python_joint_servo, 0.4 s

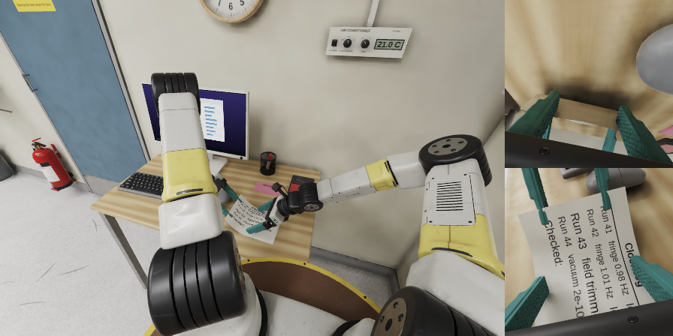R joints 19 75 47 115 63 -9 26, 500 202 18, 4 71 -70, 100 -6 0, 110. L joints 30 53 -12 95 39 66 20, 505 299 41, -4 -71 -71, 100 -6 0, 76. Camera -52 30 674, 77 26 -58, 32 -95 0
right.servo_j([0.329, 1.305, 0.812, 2.008, 1.108, -0.159, 0.457])
right.gripper.move(0.110)
left.servo_j([0.517, 0.932, -0.217, 1.666, 0.684, 1.144, 0.344])
left.gripper.move(0.076)

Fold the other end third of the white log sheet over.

right.servo_j([0.327, 1.309, 0.810, 2.007, 1.106, -0.166, 0.457])
left.servo_j([0.437, 0.835, -0.183, 1.829, 0.727, 1.054, 0.370])
